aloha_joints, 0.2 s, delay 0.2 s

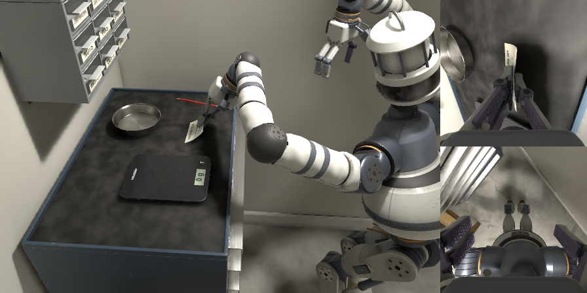R joints 170 -1 93 61 -37 -115 76, 279 36 185, 0 0 -100, 0 -100 0, 120. L joints 165 54 60 99 -92 -95 -11, 480 378 47, 39 37 -84, -61 -58 -54, 1. Torso joints 373. Camera -225 930 685, 58 -51 -64, -66 -75 0
[2.887, 0.947, 1.049, 1.733, -1.608, -1.649, -0.194, 0.01, 2.962, -0.015, 1.618, 1.066, -0.651, -2.000, 1.321, 1.00, 0.373]

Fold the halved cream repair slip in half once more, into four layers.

[2.872, 0.952, 1.065, 1.729, -1.605, -1.658, -0.196, 0.43, 2.961, -0.014, 1.618, 1.067, -0.651, -1.999, 1.321, 1.00, 0.374]
